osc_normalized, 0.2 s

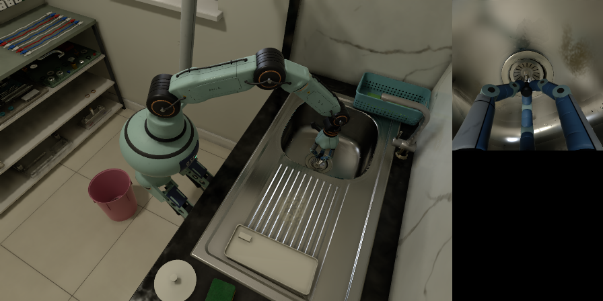R 523 291 694, -1 0 -100, 87 50 -1, 9, tips 0 -14 146, 11 5 146, -10 5 146. Base. Camera 548 -624 1714, -31 56 -77, 88 47 -1

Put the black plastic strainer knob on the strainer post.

[0.000, 0.000, -0.031, 0.000, 0.000, 0.000, 1.00, 0.000, 0.000, 0.000, 0.000, 0.000, 0.000, 0.000, 0.000, 0.000, 0.000, 0.000, 0.000]
